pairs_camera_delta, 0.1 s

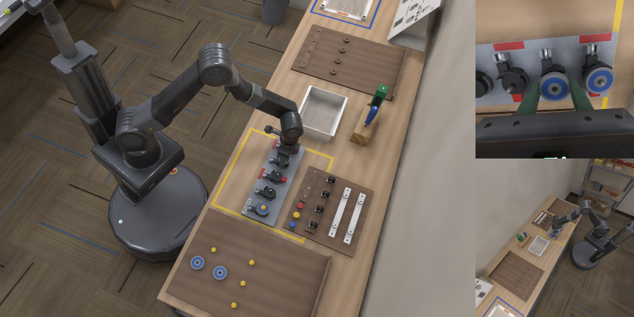R 191 -2 1554, 0 50 86, 40 -79 46, 48. Base. Camera 2189, 0 -50 -86

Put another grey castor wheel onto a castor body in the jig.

position x=+0 y=+5 z=+9 rotation rx=-0.1 ry=+0.1 rz=+0.0 grip=-12
